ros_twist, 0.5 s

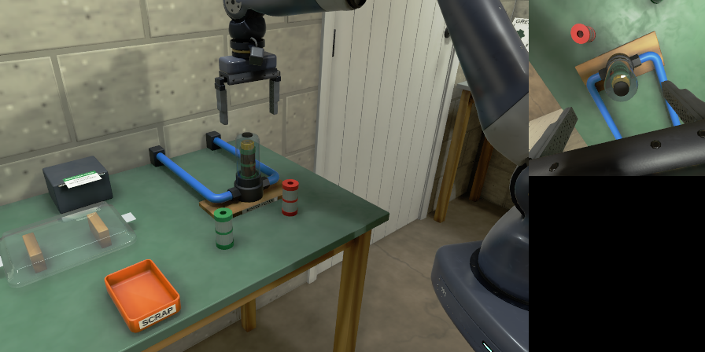R 427 -427 1014, 0 0 -100, 94 33 -1, 110. Base. Camera 555 407 1305, -17 -87 -47, -98 19 -1

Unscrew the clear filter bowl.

twist: {linear: {x: 0.014, y: 0.001, z: -0.003}, angular: {x: 0.01, y: 0.01, z: -0.15}}
gripper: {position: 0.110}
cmd_vel: {linear: {x: 0.000, y: 0.000}, angular: {z: 0.000}}
